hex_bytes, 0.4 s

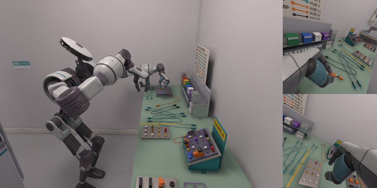R -9 424 1059, 0 100 0, 97 0 -26, 13, tips 22 35 153, 23 81 155, 8 54 93. L 185 634 1612, -45 71 -54, -84 -13 53, 0, tips 22 -43 153, 24 -71 155, 9 -56 79. Base. Camera 786, -1 40 92, 100 4 0

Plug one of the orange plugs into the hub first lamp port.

800800800800800800E3B8008008008008008008008008007137FE60CA19879503FF780D7ED7FD80480E7F3800800800800800800
